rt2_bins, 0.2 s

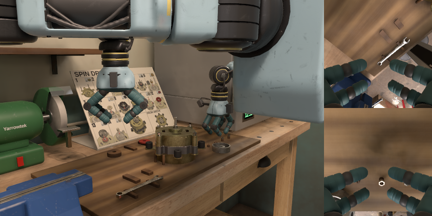R 399 -305 30, 0 1 -100, 0 -100 -1, 26, tips 19 -21 109, 19 21 109, -19 21 109, -19 -21 109. L 376 168 162, 0 0 -100, -71 -70 0, 29, tips 18 23 109, 19 -23 109, -19 -23 109, -19 23 109. Base. Camera -135 573 318, 67 -72 -18, -74 -68 0

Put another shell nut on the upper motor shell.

0 128 126 128 128 128 128 195 128 128 128 128 128 128 128 128 128 128 128 128 128 128 128 128 128 128 188 128 128 128 128 128 128 128 128 128 128 128 128 128 128 128
